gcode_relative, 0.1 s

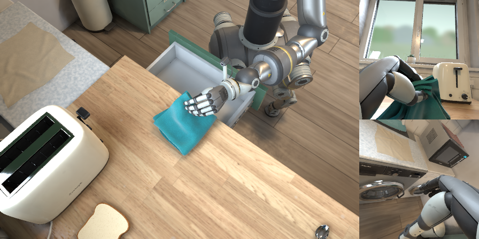R 550 23 1115, 1 0 -100, 100 0 1, 81, tips 13 -10 103, 18 89 104, 3 89 105, -11 90 102, -24 88 86. L 446 582 998, 95 8 -30, -17 -70 -70, 6, tips 10 -26 105, 17 -45 106, 3 -45 107, -11 -40 102, -23 -40 92. Camera 481 965 1696, -1 -43 -90, -99 9 -4

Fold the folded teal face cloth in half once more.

T2 G91 G1 X-0.1 Y-1.6 Z-0.3 A1.9 B0.1 C-0.5 S0.0
